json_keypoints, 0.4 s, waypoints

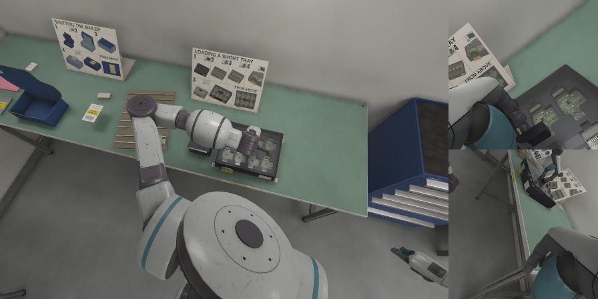R 372 -651 118, 21 -8 -98, 36 93 0, 43, tips 22 14 154, 21 101 155, 8 55 93. L 593 117 108, -3 4 -100, -98 -18 2, 12, tips 22 -40 153, 30 -72 155, 6 -73 154. Base. Camera 110 24 1112, 36 19 -91, 43 -90 -1
{"right": {"points": [347.5, -641.9, 235.4, 360.9, -680.5, 118.2, 383.6, -621.6, 118.4], "thumb": [21.7, 14.4, 153.6], "index": [21.4, 101.3, 154.8], "middle": [8.4, 54.5, 93.0]}, "left": {"points": [596.8, 112.1, 228.1, 577.2, 114.4, 108.6, 609.0, 120.1, 107.9], "thumb": [22.1, -40.1, 152.6], "index": [29.9, -72.5, 154.6], "middle": [6.1, -73.1, 154.2]}, "base": [0.0, 0.0, 0.000]}

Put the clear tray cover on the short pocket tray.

{"right": {"points": [347.7, -641.4, 236.0, 361.0, -680.2, 118.9, 383.9, -620.8, 119.1], "thumb": [21.5, 14.1, 153.5], "index": [21.4, 101.5, 154.8], "middle": [8.4, 54.5, 93.1]}, "left": {"points": [599.8, 110.1, 224.1, 586.8, 112.7, 104.5, 606.5, 116.3, 104.1], "thumb": [25.3, -62.9, 144.6], "index": [29.5, -56.6, 148.7], "middle": [6.6, -66.4, 151.5]}, "base": [0.2, -0.2, 0.000]}
